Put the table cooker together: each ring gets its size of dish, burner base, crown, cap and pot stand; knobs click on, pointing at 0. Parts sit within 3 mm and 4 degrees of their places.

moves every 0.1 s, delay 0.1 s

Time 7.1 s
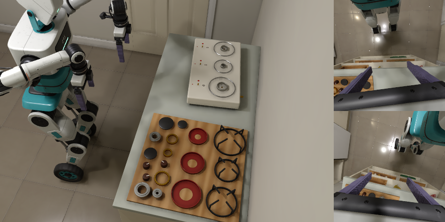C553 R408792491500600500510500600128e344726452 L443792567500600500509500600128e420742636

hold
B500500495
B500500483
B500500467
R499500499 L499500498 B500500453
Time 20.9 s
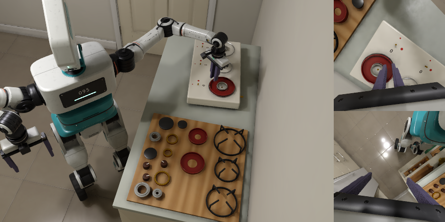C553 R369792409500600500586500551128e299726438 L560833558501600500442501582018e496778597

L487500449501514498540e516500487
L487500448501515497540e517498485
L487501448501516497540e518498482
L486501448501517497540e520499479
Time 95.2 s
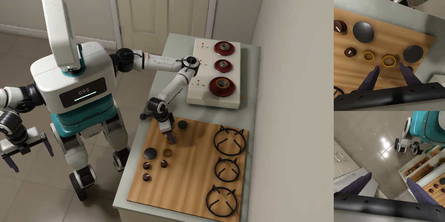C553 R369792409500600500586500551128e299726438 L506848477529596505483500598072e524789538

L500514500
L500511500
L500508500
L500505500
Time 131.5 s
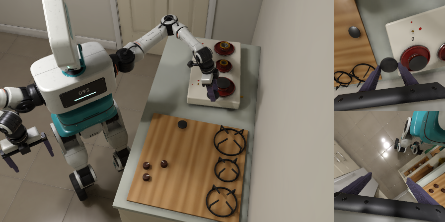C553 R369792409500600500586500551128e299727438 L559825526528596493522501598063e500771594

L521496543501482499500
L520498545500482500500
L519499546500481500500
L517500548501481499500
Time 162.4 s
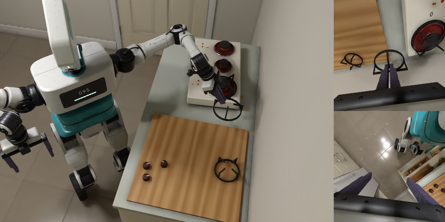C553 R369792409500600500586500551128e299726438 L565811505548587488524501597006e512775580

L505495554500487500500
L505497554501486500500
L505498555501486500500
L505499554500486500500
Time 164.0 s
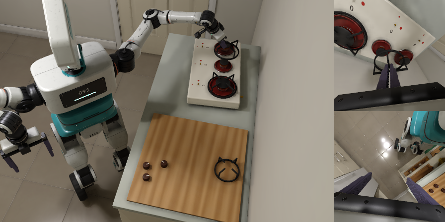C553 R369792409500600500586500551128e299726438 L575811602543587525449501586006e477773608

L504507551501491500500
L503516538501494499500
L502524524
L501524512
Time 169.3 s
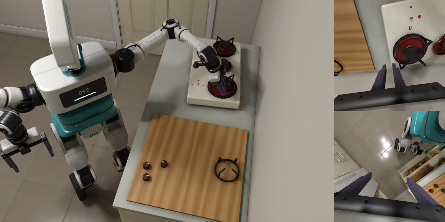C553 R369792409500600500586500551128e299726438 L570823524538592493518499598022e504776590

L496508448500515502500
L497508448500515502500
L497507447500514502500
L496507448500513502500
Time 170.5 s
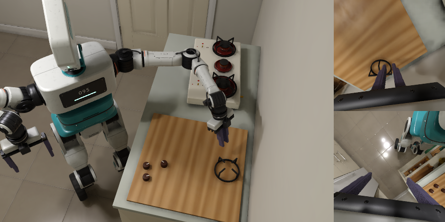C553 R369792409500600500586500551128e299726438 L564833454521595479570500571022e525779539

L498504471500504500500
L499502480
L500501490
hold
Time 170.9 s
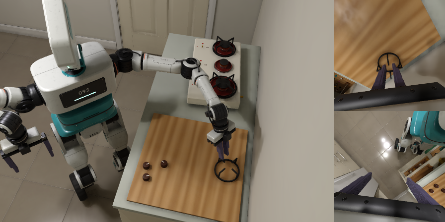C553 R369792409500600500586500551128e299726438 L563835441519596478575500566022e524780526

hold
hold
L500507499500501500500
L501515499
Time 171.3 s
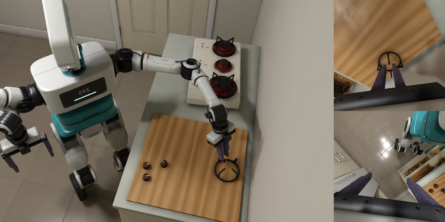C553 R369792409500600500586500551128e299726438 L563835440519596478575500566022e524780525

L501517499
L500515499
L499512500
L500508500
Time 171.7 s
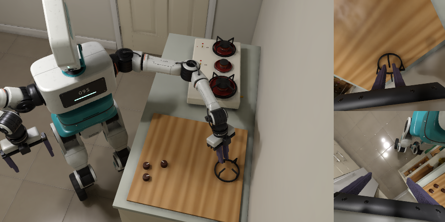C553 R369792409500600500586500551128e299726438 L564842440519596478576500565022e524782525

L500505501
L500503500
hold
hold
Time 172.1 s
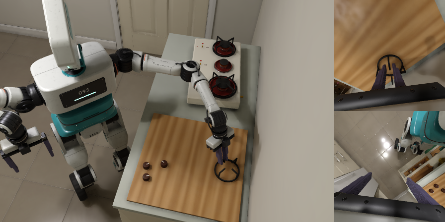C553 R369792409500600500586500551128e299726438 L564844440519596478576500565022e524783525

L500500500500500500478
hold
hold
hold
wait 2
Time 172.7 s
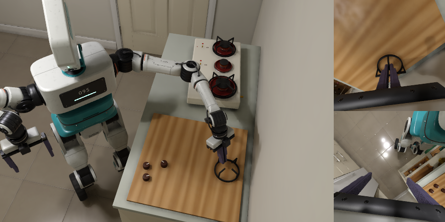C553 R369792409500600500586500551128e299726438 L564845440519596478576500565006e524783525

hold
hold
L500490500
L500481503
L501475512500499500500
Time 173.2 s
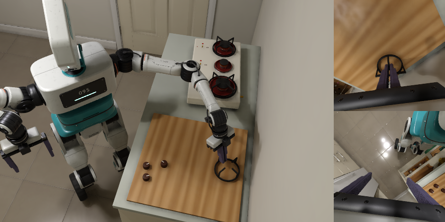C553 R369792409500600500586500551128e299726438 L564842440519596478576500565006e524783525

L501474525500497500500
L502476538499492500500
L502480546500489500500
L503482550500487500500
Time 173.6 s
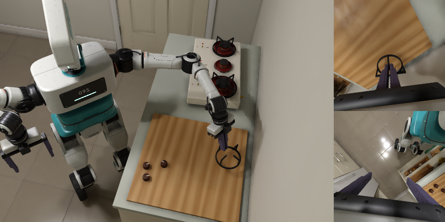C553 R369792409500600500586500551128e299726438 L564832453521595479570500571006e525779535

L502483550500486500500
L502483551500485501500
L502483551500484501500
L502483551501484500500
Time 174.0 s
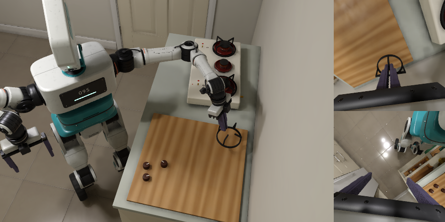C553 R369792409500600500586500551128e299726438 L565824475525596484553501585006e524777553

L503482550501483500500
L503482550500483500500
L502483551500482500500
L502483551500482500500
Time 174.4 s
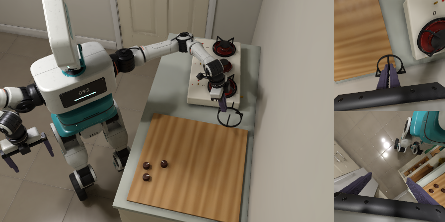C553 R369792409500600500586500551128e299726438 L566817498528596491529500596006e519776567

L502483550500482500500
L502487550501482500500
L503491550501483500500
L503495550500483500500e486504522
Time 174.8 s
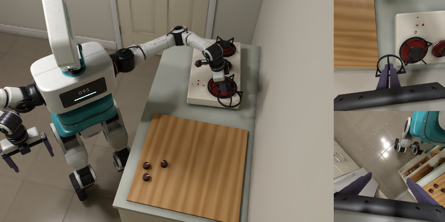C553 R369792409500600500586500551128e299726438 L567810520529596499502500600006e513776579

L502497551500482500500e484505522
L502499552501482500500e483504521
L502500553501483500500e482501519
Re500500500 L502500553500483500500e479493521
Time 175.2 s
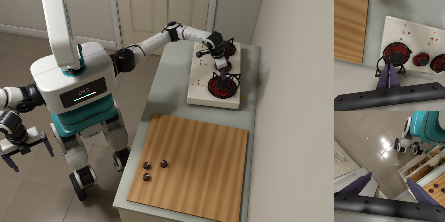C553 R369792409500600500586500551128e299726438 L568810540528596506478500598006e506777588

L502499553500483500500e475484522
L502499553501484499500e476478519
L502499552501486499500e479481515
L503505551500487499500
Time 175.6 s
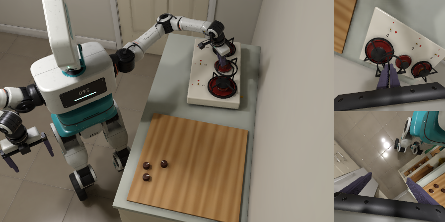C553 R369792409500600500586500551128e299727438 L569810564526596513454500589006e496772597

L502512548500488500500
L501521535501493500500
L501528521501497499500
L500526510
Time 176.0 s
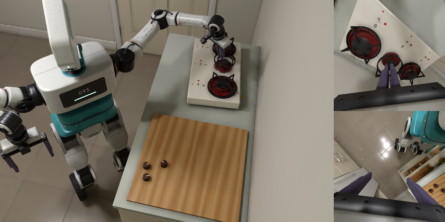C553 R369792409500600500586500551128e299726438 L570817585523596517440500580006e488769602

L500519503500500500500e498507502
L499510500e499504501
Le500500500
hold
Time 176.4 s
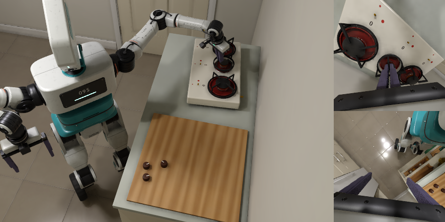C553 R369792409500600500586500551128e299726438 L570825586523596517440500580006e486771604

L500499500
hold
L501503500
L501506500500499500500
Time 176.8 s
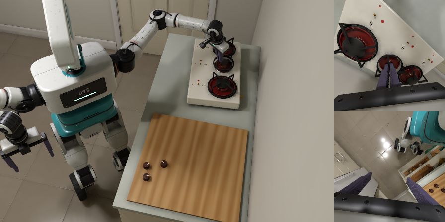C553 R369792409500600500586500551128e299727438 L571825586523596517440500580006e486771604

L500507500
L500506500
L500505500
L500505500
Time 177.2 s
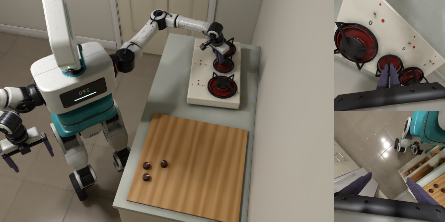C553 R369792409500600500586500551128e299727438 L571828586523596517439500579006e486771604

L500505500
L500505501
L500503500
L500501500
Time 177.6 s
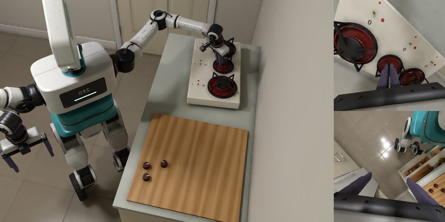C553 R369792409500600500586500551128e299727438 L571830587523596517439500579006e486771604

hold
L499500500
hold
hold
L500500500500500500515
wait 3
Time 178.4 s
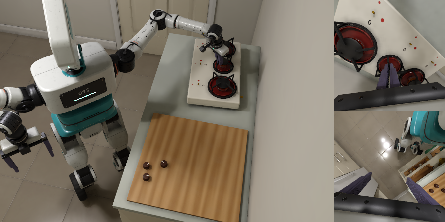C553 R369792409500600500586500551128e299727438 L571830587523596518439500579006e486771604

hold
hold
hold
hold
L500490499
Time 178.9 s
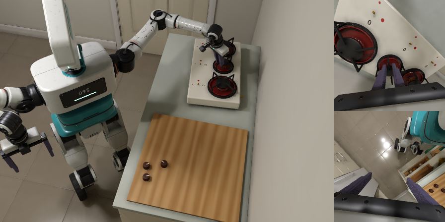C553 R369792409500600500586500551128e299727438 L571830587523596518439500579021e486771604

L499480497
L493478488e502500499
L485482477
L478490465499500501500
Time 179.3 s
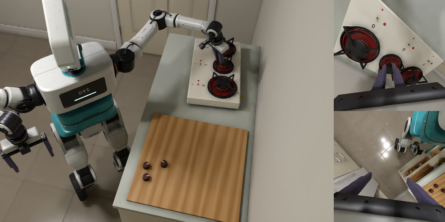C553 R369792409500600500586500551128e299726438 L569823583523596517439500579021e486771604

L472497458499499502525
L471501455499499502500e507502496
L470502454498499503500e509503495
L470503453497499503500e510496493
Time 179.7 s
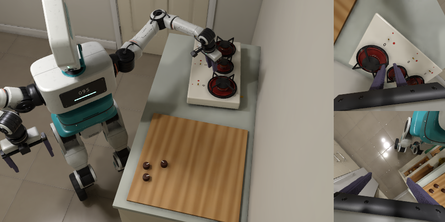C553 R369792409500600500586500551128e299726438 L556821564521596517438500579039e487770603

L470504453498499503500e512493492
L470504453498499503500
L470505453497499503500
L470507454497499503500
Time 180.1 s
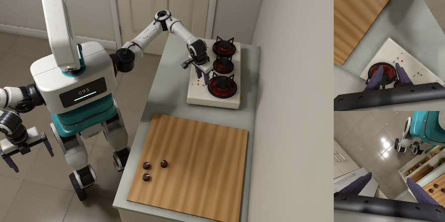C553 R369792409500600500586500551128e299726438 L543823544518597514437500578046e493769599

L470506454498499503500
L470506454498500503500
L470506454497500503500
L471507454497499503500
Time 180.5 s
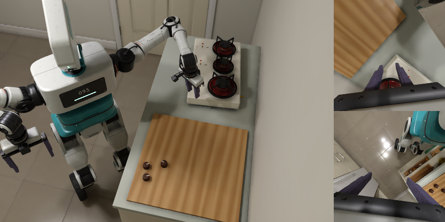C553 R369792409500600500586500551128e299726438 L530825524514598512436500577046e504770590

L470508454498499503500
L470509454498499503500
L471510455497499503500
L471511455497499503500e520513455
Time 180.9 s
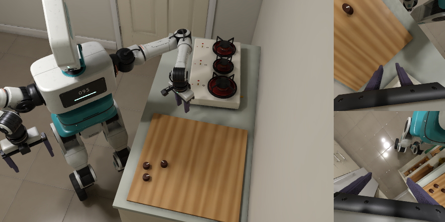C553 R369792409500600500586500551128e299726438 L516829503510599509435500576046e516776573

L471511455497499503500e517511454
L471511455497499503500
L471511455
L470511455498499502500
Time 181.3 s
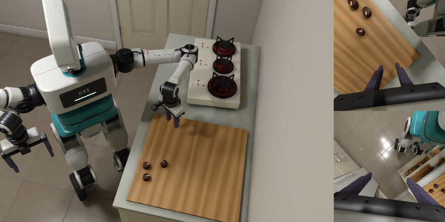C553 R369792409500600500586500551128e299727438 L505833486507600506434500575046e524782552

L470511455497499503500
L471511455
L471511455497500502500e493508452
L471511455497499502500e491502455
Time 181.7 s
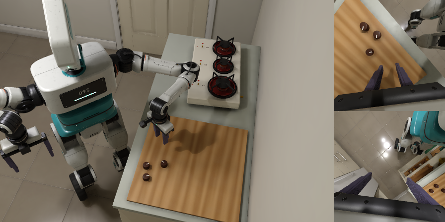C553 R369792409500600500586500551128e299726438 L492838466504600504433499574046e524787528

L472510456497499502500
L474509461
L479508466498500501500
L484506474
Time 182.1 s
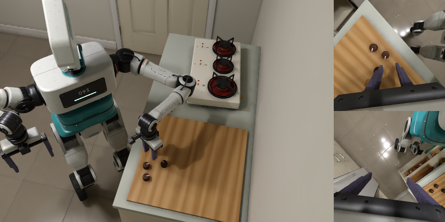C553 R369792409500600500586500551128e299726438 L479843447501600502432499574046e519789508

L489504482
L494502491
hold
hold
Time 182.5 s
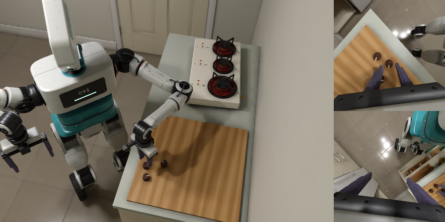C553 R369792409500600500586500551128e299726438 L474845439500600501432500574046e515790500

hold
L501509500
L501519500499499501500
L500521500
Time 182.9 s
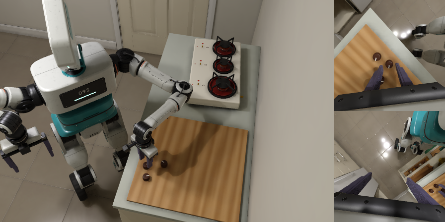C553 R369792409500600500586500551128e299726438 L474846439500600500432500574046e515791500

L500518500
L500515500
L500511500
L500506500
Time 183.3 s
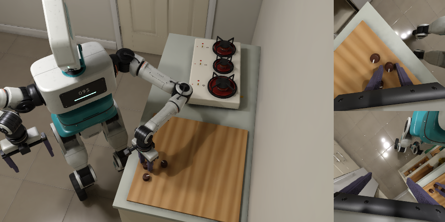C553 R369792409500600500586500551128e299726438 L474855439500600500432500573046e515795502

L500503500
hold
hold
L500500500500500500477
hold
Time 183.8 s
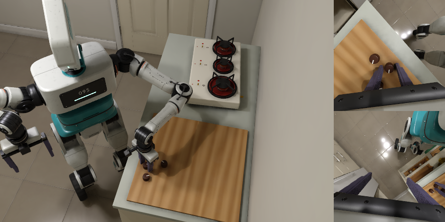C553 R369792409500600500586500551128e299726438 L474856439500600499432500573046e515796502

hold
hold
hold
hold
L500490501
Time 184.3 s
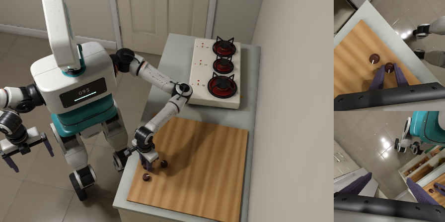C553 R369792409500600500586500551128e299726438 L474856439500600499432500573032e515796502

L502481503
L508478512500501500500
L513479524500502500500
L519482535500504500500
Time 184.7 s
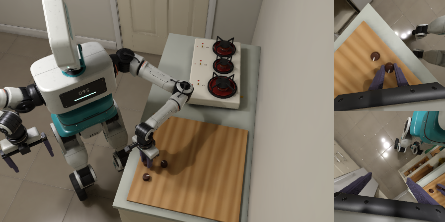C553 R368792409500600500586500551128e299726438 L475850441500600499432500573032e516793504

L523487543501505500500
L525490546501506500500
L525490546501507500500
L525490546501507500500
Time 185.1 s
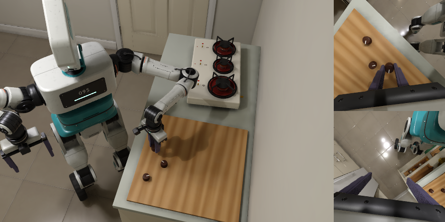C553 R369792409500600500586500551128e299727438 L484844456500600498437501577032e523789523

L525490546502507500500
L525490546502508500500
L526490546501508500500
L526490546501508500500
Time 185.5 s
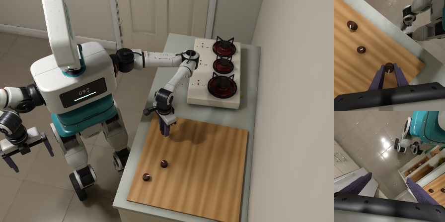C553 R369792409500600500586500551128e299727438 L496839479500600499447501585032e524784548

L525491546501508500500
L525493546501508500500
L525495546501508500500
L525497546500508500500
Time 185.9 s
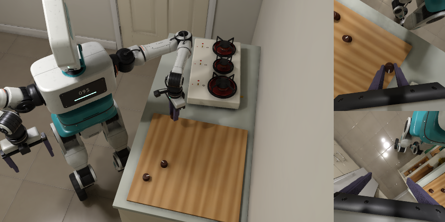C553 R369792409500600500586500551128e299727438 L506835497500600499457501590032e516776574

L526498547501508500500e467488540
L526498547501508500500e467491534
L526498546501508499500e467494531
L526499546501508499500
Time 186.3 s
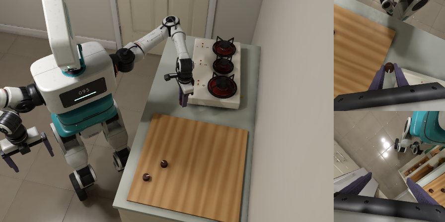C553 R369792409500600500586500551128e299726438 L519834520499600499469500595032e501770593

L525499546501508500500
L525498547501507500500
L525498546500506499500
L523500540500505499500
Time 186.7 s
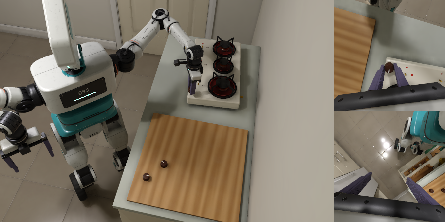C553 R369792409500600500586500551128e299726438 L530833541499600500481500598032e488768602

L519504533501504499500e491502505
L513509523
L507512513
L503508506
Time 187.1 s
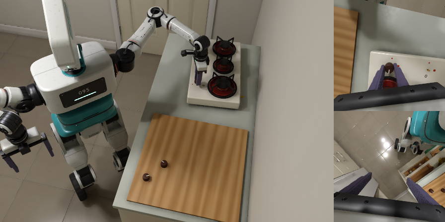C553 R369792409500600500586500551128e299726438 L538834554500600499486501599032e482768605

hold
hold
hold
L500503499
L500507498
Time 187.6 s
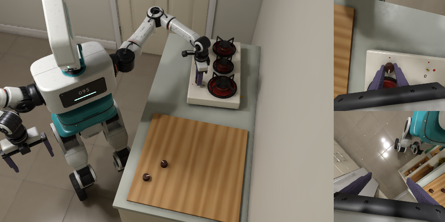C553 R369792409500600500586500551128e299726438 L540837557500600500486500599032e482768606

L500507498
L501506499
L500506500
L500505500
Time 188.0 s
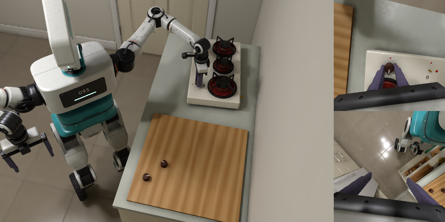C553 R369792409500600500586500551128e299726438 L540840556500600500486500599032e483768605

L500505500
L500505500
L500504500
L500503500
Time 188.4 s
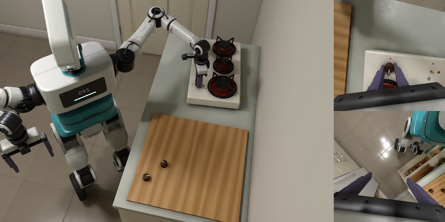C553 R369792409500600500586500551128e299726438 L540842556500600500486500599032e483768605

L500504500
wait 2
L500501500
L500498500
hold
L500497500
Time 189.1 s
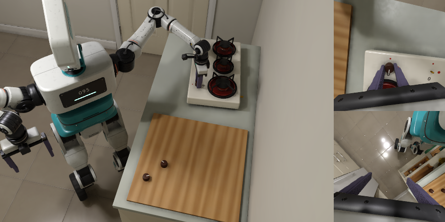C553 R369792409500600500586500551128e299726438 L540842556500600500486500599032e483768605

hold
hold
L500500500
hold
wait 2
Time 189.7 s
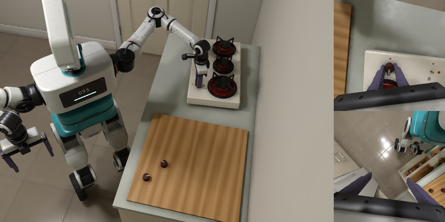C553 R369792409500600500586500551128e299726438 L540842556500600500486500599032e483768605

L500500500500500500514
hold
hold
hold
hold
